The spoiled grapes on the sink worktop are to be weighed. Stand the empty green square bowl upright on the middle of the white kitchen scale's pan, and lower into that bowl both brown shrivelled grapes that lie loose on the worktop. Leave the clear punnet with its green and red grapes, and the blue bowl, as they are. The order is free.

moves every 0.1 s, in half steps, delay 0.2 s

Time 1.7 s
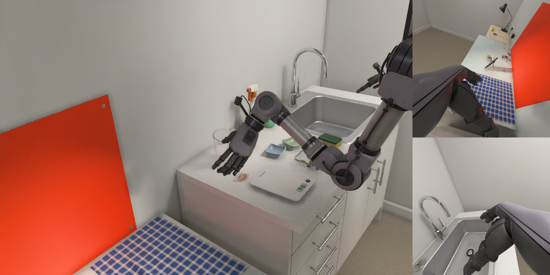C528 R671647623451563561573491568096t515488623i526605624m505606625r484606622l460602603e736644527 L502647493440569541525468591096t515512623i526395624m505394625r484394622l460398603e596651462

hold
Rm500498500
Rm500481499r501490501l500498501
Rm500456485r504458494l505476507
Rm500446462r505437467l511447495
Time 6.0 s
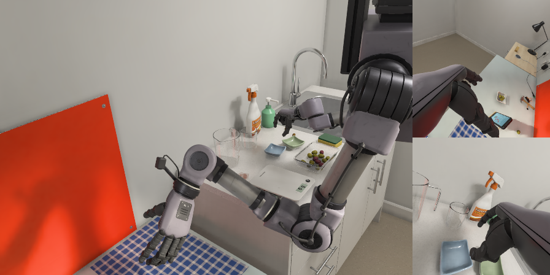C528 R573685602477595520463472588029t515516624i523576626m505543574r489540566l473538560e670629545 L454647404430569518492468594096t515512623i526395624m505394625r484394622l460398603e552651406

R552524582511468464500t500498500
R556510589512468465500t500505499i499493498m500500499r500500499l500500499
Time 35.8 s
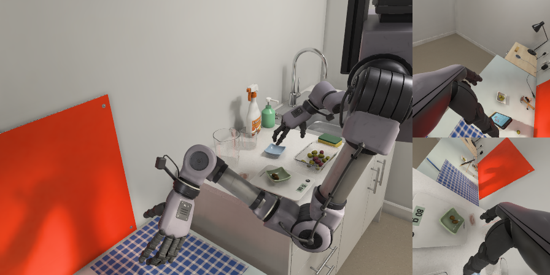C528 R572670554487595530405497468096t515488623i526604625m505606626r489540566l473538559e681614550 L454647404430569518492468594096t515512623i526395624m505394625r484394622l460398603e552651406

hold
hold
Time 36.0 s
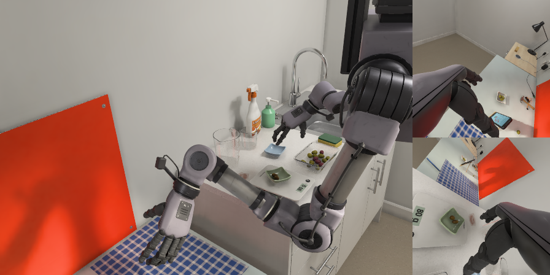C528 R572670554487595530405497468096t515488623i526604625m505606626r489540566l473538559e681614550 L454647404430569518492468594096t515512623i526395624m505394625r484394622l460398603e552651406

hold
hold
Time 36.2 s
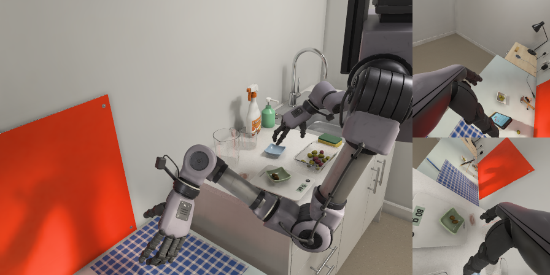C528 R572670554487595530405497468096t515488623i526604625m505606626r489540566l473538559e681614550 L454647404430569518492468594096t515512623i526395624m505394625r484394622l460398603e552651406

hold
hold
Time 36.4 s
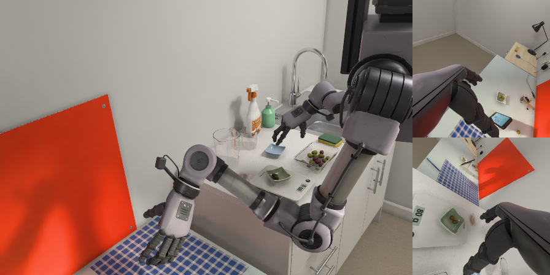C528 R572670554487595530405497468096t515488623i526604625m505606626r489540566l473538559e681614550 L454647404430569518492468594096t515512623i526395624m505394625r484394622l460398603e552651406

hold
hold
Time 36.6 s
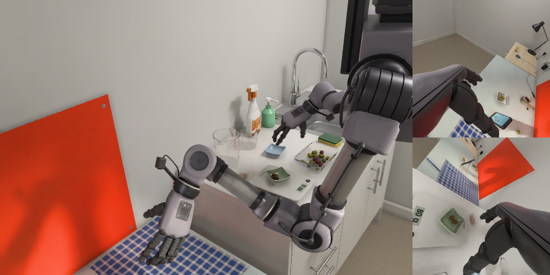C528 R572670554487595530405497468096t515488623i526604625m505606626r489540566l473538559e681614550 L454647404430569518492468594096t515512623i526395624m505394625r484394622l460398603e552651406

hold
hold
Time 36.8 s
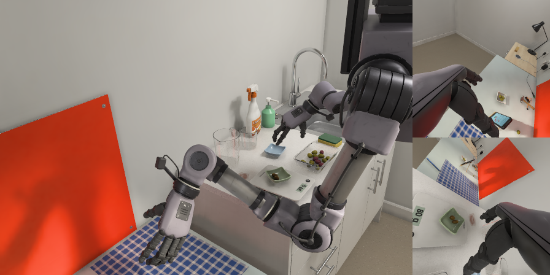C528 R572670554487595530405497468096t515488623i526604625m505606626r489540566l473538559e681614550 L454647404430569518492468594096t515512623i526395624m505394625r484394622l460398603e552651406

hold
hold
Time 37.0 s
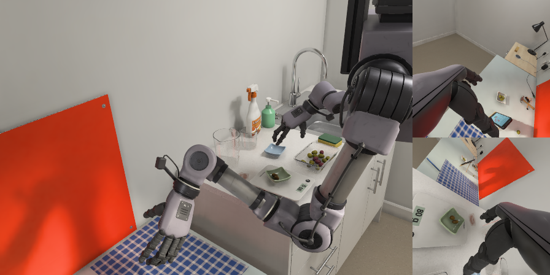C528 R572670554487595530405497468096t515488623i526604625m505606626r489540566l473538559e681614550 L454647404430569518492468594096t515512623i526395624m505394625r484394622l460398603e552651406

hold
hold
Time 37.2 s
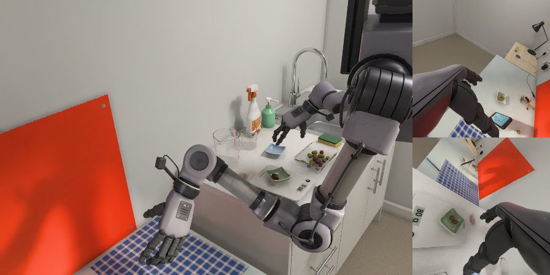C528 R572670554487595530405497468096t515488623i526604625m505606626r489540566l473538559e681614550 L454647404430569518492468594096t515512623i526395624m505394625r484394622l460398603e552651406

done
